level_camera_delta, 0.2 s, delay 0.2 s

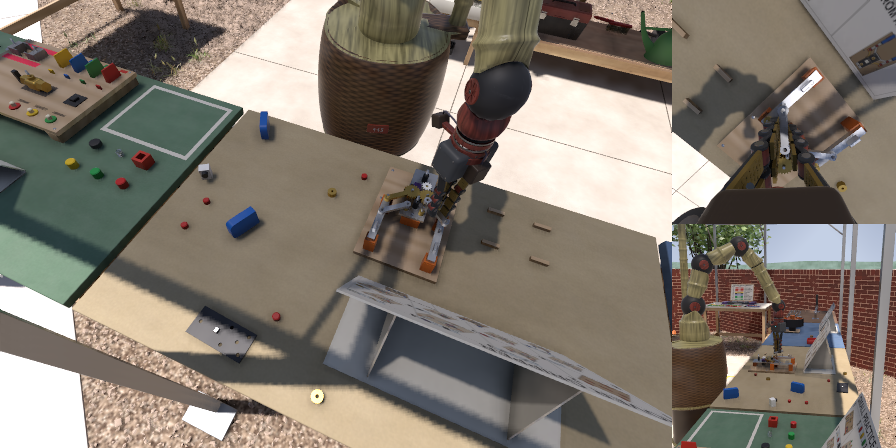R 233 552 412, -1 100 0, -89 0 -46, 11. Base. Camera 1501, 3 83 55, 100 -4 0

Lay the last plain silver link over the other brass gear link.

R500506499499499500489 B500500500
